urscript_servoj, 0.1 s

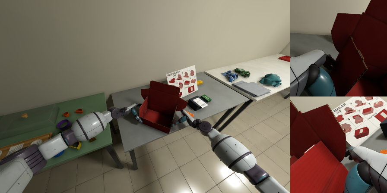R joints 18 45 -23 95 104 -22 9, 655 -233 831, 17 90 -41, 98 -18 0, 119, tips 12 -20 148, 31 159 131, 6 161 132. L joints 50 41 -60 93 77 -25 37, 682 19 836, -14 -79 -60, -99 15 4, 119, tips 21 22 147, 29 -142 147, 6 -139 150. Torso joints 532. Base. Head 0 42. Camera 157 0 1516, 74 0 -67, 0 -100 0
servoj([0.3214, 0.7861, -0.4000, 1.6499, 1.8200, -0.3834, 0.1543]) # right
rq_move(0) # right
set_thumb([0.012, -0.020, 0.148]) # right
set_index([0.031, 0.159, 0.131]) # right
set_middle([0.006, 0.161, 0.132]) # right
servoj([0.8703, 0.7146, -1.0385, 1.6186, 1.3484, -0.4389, 0.6427]) # left
rq_move(0) # left
set_thumb([0.021, 0.022, 0.147]) # left
set_index([0.029, -0.142, 0.147]) # left
set_middle([0.006, -0.139, 0.150]) # left
set_torso([0.532])
set_base([0.000, 0.000, 0.0000])
set_head([-0.0018, 0.7347])

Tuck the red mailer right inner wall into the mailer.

servoj([0.3150, 0.8593, -0.5101, 1.7192, 1.5998, -0.1107, 0.4281]) # right
set_thumb([0.017, -0.010, 0.152]) # right
servoj([0.8754, 0.7103, -1.0460, 1.6142, 1.3791, -0.4466, 0.6062]) # left
set_thumb([0.022, 0.022, 0.147]) # left
set_index([0.033, -0.130, 0.152]) # left
